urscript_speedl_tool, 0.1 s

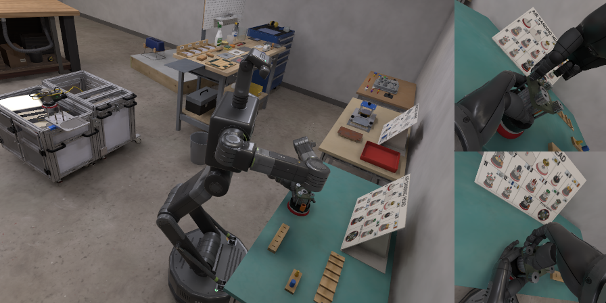R 542 893 1090, 0 100 0, 76 1 -65, 16, tips 14 30 125, 25 61 126, 6 62 126, -10 40 61, -22 41 55. L 515 945 1059, 12 9 -99, -99 -2 -12, 58, tips -6 -9 124, 29 -86 129, 2 -78 133, -13 -118 118, -30 -109 99. Base. Camera 1840, 8 56 82, 99 -14 0

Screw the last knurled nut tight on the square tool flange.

speedl(in_tool([-0.001, -0.009, 0.001, 0.00, 0.00, 2.03]), a=5) # right
rq_move(251) # right
set_thumb([-0.002, -0.010, 0.000]) # right
set_index([0.000, 0.011, 0.010]) # right
set_middle([0.002, 0.017, 0.007]) # right
set_ring([0.001, 0.000, -0.009]) # right
set_little([-0.010, 0.004, -0.008]) # right
speedl(in_tool([0.000, 0.000, 0.000, 0.00, 0.00, 0.00]), a=5) # left
rq_move(141) # left
set_thumb([0.000, 0.000, 0.000]) # left
set_index([0.000, 0.000, 0.000]) # left
set_middle([0.000, 0.000, 0.000]) # left
set_ring([0.000, 0.000, 0.000]) # left
set_little([0.000, 0.000, 0.000]) # left
set_base([0.000, 0.000, 0.00])
